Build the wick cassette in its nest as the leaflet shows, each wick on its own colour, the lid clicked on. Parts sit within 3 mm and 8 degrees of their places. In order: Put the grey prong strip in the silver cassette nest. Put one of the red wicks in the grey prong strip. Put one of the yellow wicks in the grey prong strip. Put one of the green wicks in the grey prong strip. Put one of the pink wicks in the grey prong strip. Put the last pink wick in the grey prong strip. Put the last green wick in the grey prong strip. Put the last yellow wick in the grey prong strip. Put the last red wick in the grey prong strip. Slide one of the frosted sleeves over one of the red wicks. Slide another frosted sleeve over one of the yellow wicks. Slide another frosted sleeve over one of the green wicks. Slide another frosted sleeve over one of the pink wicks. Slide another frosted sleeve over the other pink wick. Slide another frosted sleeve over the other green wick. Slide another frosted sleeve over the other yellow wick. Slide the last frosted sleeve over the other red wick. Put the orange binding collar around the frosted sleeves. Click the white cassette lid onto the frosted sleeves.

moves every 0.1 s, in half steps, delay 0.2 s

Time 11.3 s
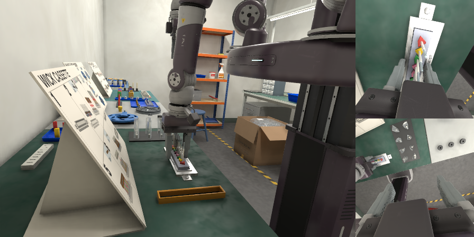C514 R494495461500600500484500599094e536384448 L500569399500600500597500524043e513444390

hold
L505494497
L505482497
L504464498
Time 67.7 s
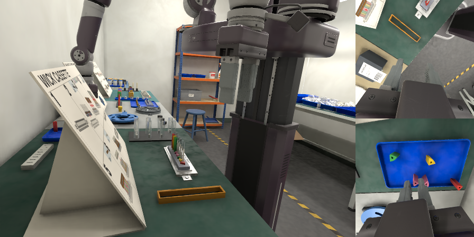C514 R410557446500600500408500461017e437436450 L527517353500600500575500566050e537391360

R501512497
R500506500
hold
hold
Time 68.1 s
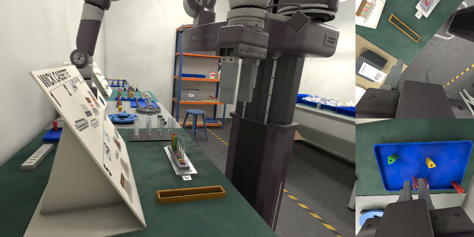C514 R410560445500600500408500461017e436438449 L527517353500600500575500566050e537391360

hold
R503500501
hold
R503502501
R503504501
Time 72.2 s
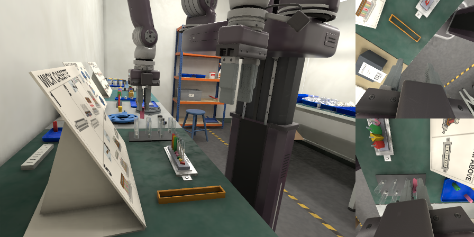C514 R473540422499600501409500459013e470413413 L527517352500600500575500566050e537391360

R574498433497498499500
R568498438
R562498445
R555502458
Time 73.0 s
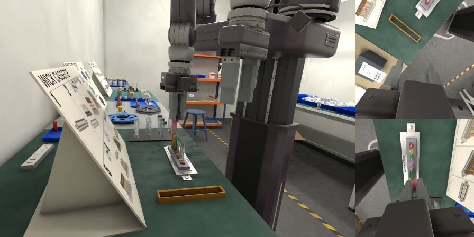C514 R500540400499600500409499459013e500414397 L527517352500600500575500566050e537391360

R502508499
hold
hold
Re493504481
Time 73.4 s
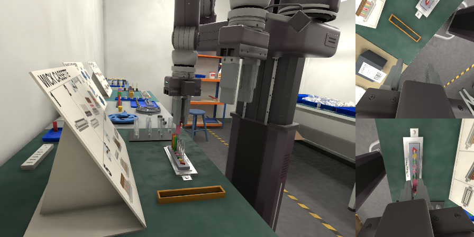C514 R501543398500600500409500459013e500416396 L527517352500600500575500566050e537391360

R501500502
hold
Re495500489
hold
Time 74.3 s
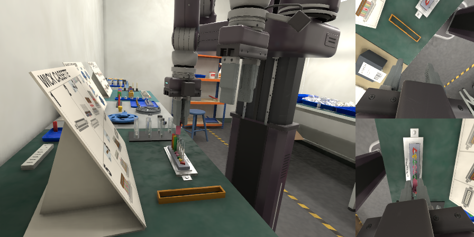C514 R501543398500600500409500459013e500416394 L527517352500600500575500566050e537391360

R501506502
R501506502
R501510502
R501512502
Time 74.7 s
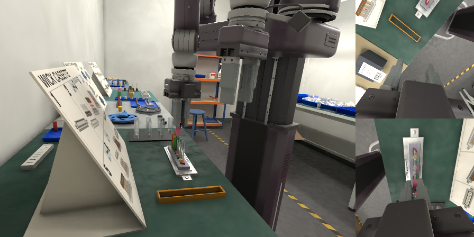C514 R501544398500600500409500459013e500418393 L527517352500600500575500566050e537391360

R501512502
R501510502
R501510502
R501510502
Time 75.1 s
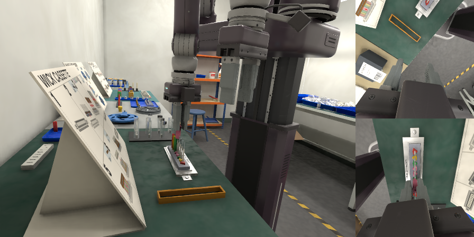C514 R501547398500600500409500458013e500421392 L527517352500600500575500566050e537391360

R501516502
R501520502
R501522502
R501522502
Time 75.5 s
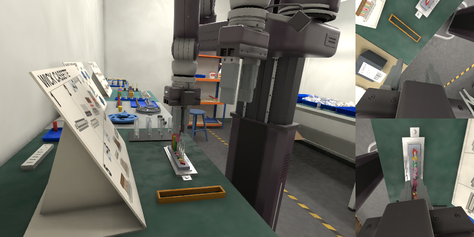C514 R501550398500600500409500458013e500424391 L527517352500600500575500566050e537391360

R501520502
R501518502
R501514502
R501510502
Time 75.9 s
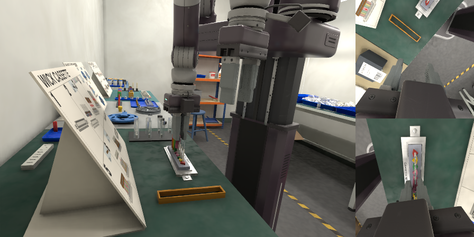C514 R501555398500600500409500459013e500429390 L527517352500600500575500566050e537391360

hold
hold
R499500503
hold
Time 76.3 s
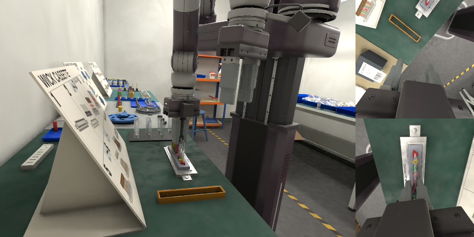C514 R501557398500600500409500458013e500431390 L527517352500600500575500566050e537391360

hold
hold
R501500502500500500514
R503500501500500500509
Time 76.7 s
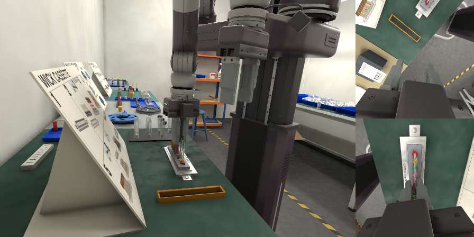C514 R501557398500600500409500459013e499431390 L527517352500600500575500566050e537391360

hold
R501498502
hold
hold
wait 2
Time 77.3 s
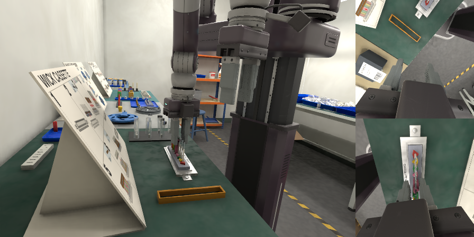C514 R501557398500600500409500459022e500431390 L527517352500600500575500566050e537391360

R499500503
hold
R500498504
hold
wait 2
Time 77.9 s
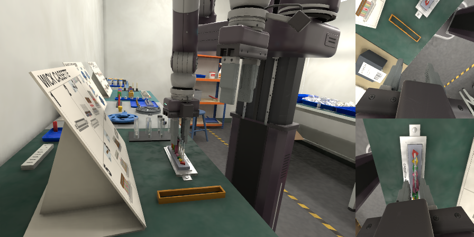C514 R501557398500600500409500459022e499431390 L527517352500600500575500566050e537391360

R499488503
R499474503
R499460503
R494452505500500500505
R468454520
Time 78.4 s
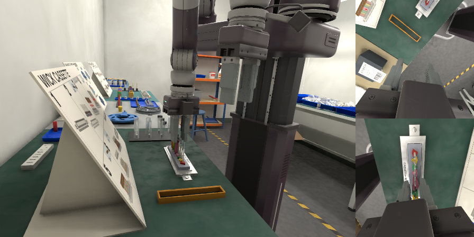C514 R501555399500600500409500459022e499428391 L527517352500600500575500566050e537391360

R437464540
R423478557
R424492568500500500505
R426498572501502502497
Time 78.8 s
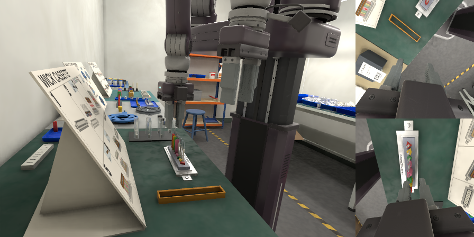C514 R492545404500600500409500459022e486418398 L527517352500600500575500566050e537391360

R428498571501502502500
R430498572
R432498571
R432498571
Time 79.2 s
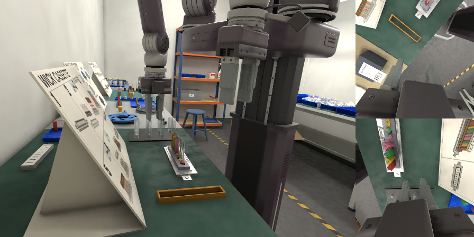C514 R476544418501600499409501459024e465418412 L527517352500600500575500566050e537391360

R429498570
R428496573
R426496572
R420500559501502502500
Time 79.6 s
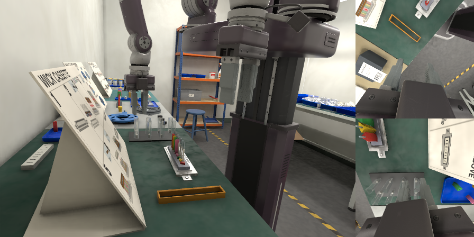C514 R461544433501600499409500459024e451417432 L527517353500600500575500566050e537391360

R415504546
R409504533
R404504527503502501500
R402504523
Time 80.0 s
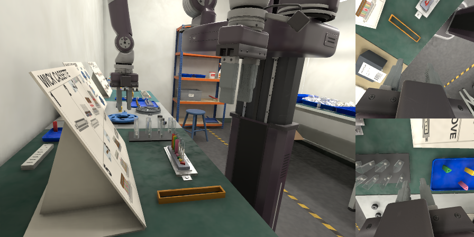C514 R446544443501600499408500460024e446417444 L527517353500600500575500566050e537391360

R401506521
R401512515
R406518508
R411522501
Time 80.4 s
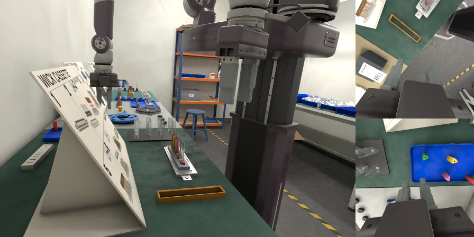C514 R423546449501600500408501461024e439423451 L527517353500600500575500566050e537391360

R424526495
R452530492
R479530493
R493522495
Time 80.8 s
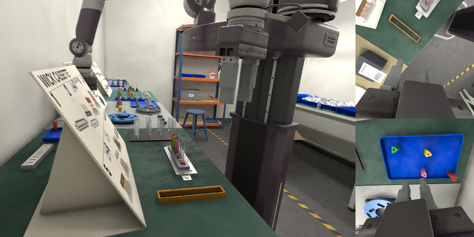C514 R405552448501600500408501461024e436433452 L527517353500600500575500566050e537391360

R496514497
R499508498
R500502500501502502500
hold
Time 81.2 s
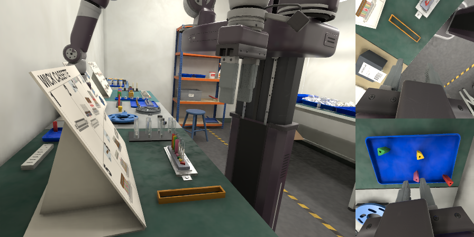C514 R403557447501600500408501461024e435438451 L527517353500600500575500566050e537391360

hold
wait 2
R504496498
hold
hold
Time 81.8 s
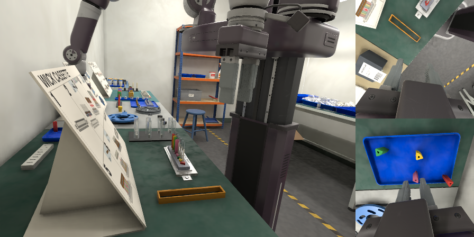C514 R403557447500600500408500462024e435437451 L527517353500600500575500566050e537391360

hold
R503502496
R504508494498498501503
R503514492
R503518492500500500495
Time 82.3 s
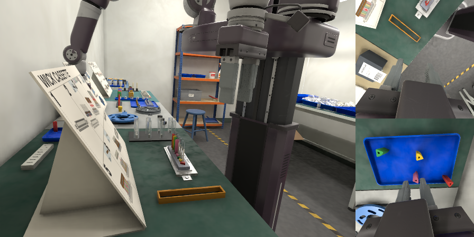C514 R403557447500600500408500461026e435438450 L527517353500600500575500566050e537391360

R500518496
R499518498
R500514500
R503510501
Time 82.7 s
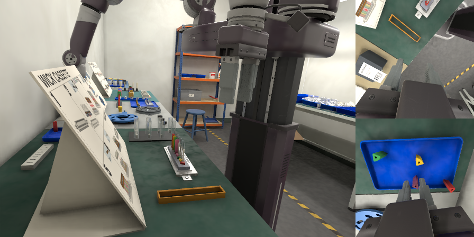C514 R403561445500600500408500461022e435443450 L527517353500600500575500566050e537391360

R503504501
R502500499
hold
hold
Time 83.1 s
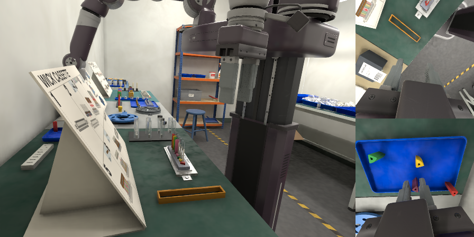C514 R403564445500600500408500461022e435444450 L527517353500600500575500566050e537391360

R503498501500500500496
hold
R502498499500500500496
R502498499
R502498499500500500496
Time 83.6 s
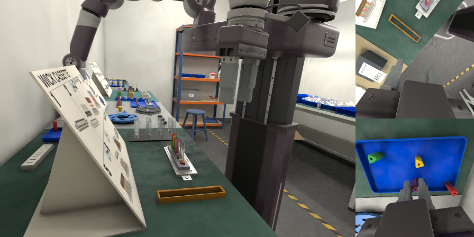C514 R403564445500600500408500461014e435444450 L527517353500600500575500566050e537391360

hold
hold
R503498501501500502505
hold
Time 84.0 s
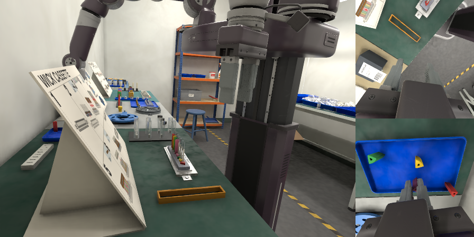C514 R403564445500600500408500461014e435445450 L527517353500600500575500566050e537391360

hold
hold
R502486499
R502470499
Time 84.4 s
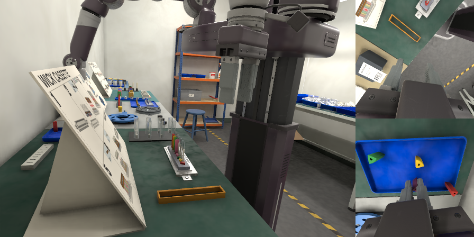C514 R403564445500600500408500461013e435444449 L527517353500600500575500566050e537391360

R500448500
R504432500
R529426504
R557432508499502498500
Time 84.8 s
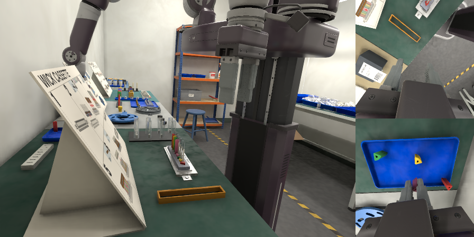C514 R403554445499600500408499461013e436435449 L527517353500600500575500566050e537391360

R581446507499504498500
R594462501
R599478494501504497500
R601488489
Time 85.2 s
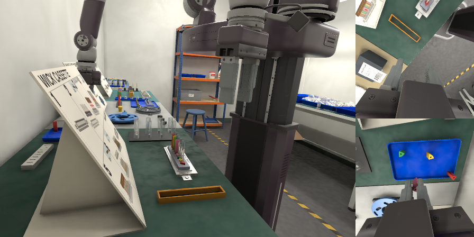C514 R418543446499600500407499463013e441419450 L527517353500600500575500566050e537391360

R603494483499502498500
R602494482499504498500
R603494483
R601494480
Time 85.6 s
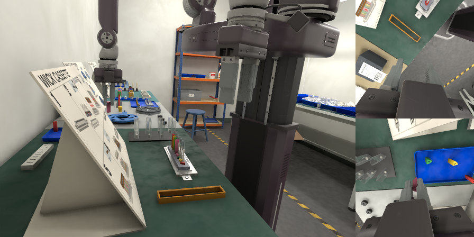C514 R439541443499600500406499465013e446414445 L527517353500600500575500566050e537391360

R593496462500502500500
R580498441500504500500
R571500430499504498500
R568502429
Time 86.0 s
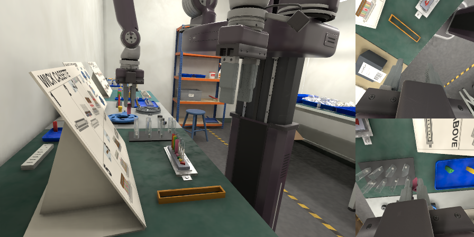C514 R458540436499600501406499467013e453414432 L527517353500600500575500566050e537391360

R571500430497502499500
R572498429497504499500
R572496429
R574496428496502497500
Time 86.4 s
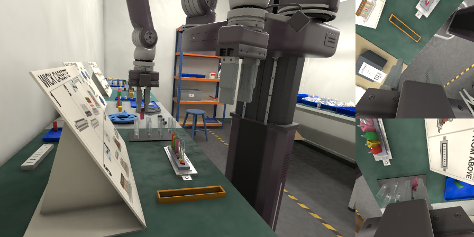C514 R473540421499600501405499470013e466414413 L527517352500600500575500566050e537391360

R574498428496504497500
R572502429
R568502438499502498500
R561502448499502498500
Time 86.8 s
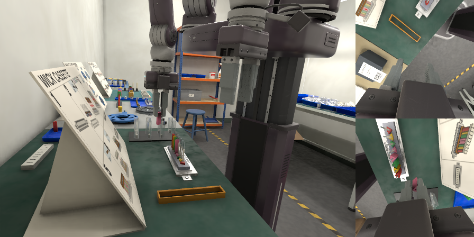C514 R486540408499600500404499472013e481414403 L527517352500600500575500566050e537391360

R552504457
R543504466
R528508480499502498500
R514512489
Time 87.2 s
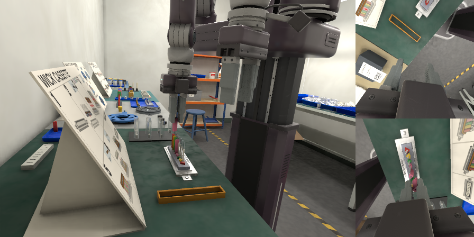C514 R500541396499600500404499473013e500414395 L527517352500600500575500566050e537391360

R506512495
R502508499
hold
R501500502
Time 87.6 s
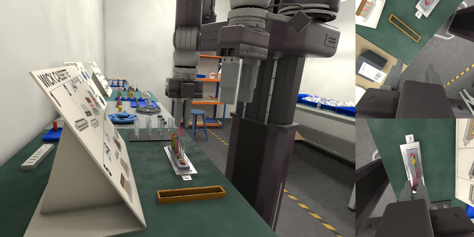C514 R502544395500600500404500473013e501417393 L527517352500600500575500566050e537391360

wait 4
R499500503
hold
hold
R500498504
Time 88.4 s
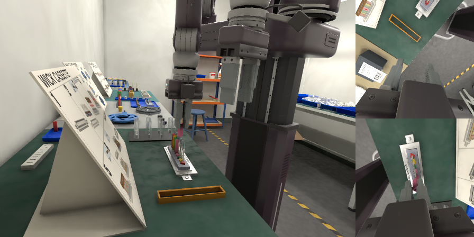C514 R502544395500600500404500474013e501417393 L527517352500600500575500566050e537391360

hold
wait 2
R499500503
R499504503
R501506502
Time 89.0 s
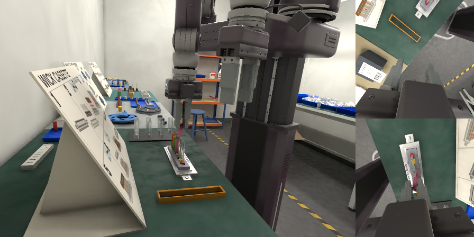C514 R501544395500600500404500474013e501417393 L527517352500600500575500566050e537391360

R501508502
R500508500
R499510503
R499512503
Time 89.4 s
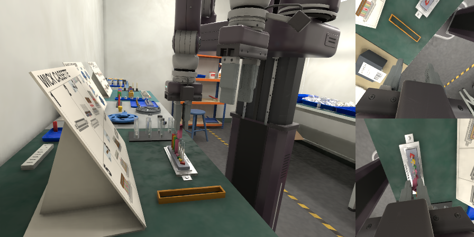C514 R501546395500600500404500474013e501419393 L527517352500600500575500566050e537391360

R499512503
R499510503e497512488 Le501500502
R499510503
R500512500
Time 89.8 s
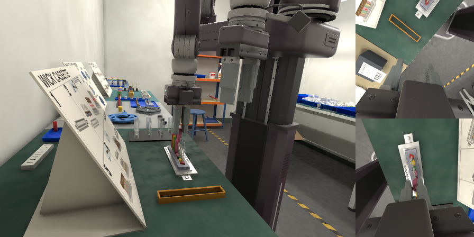C514 R501548395500600500404500474013e500422391 L527517352500600500575500566050e537391360

R501516502
R502518504
R502522504
R501522502
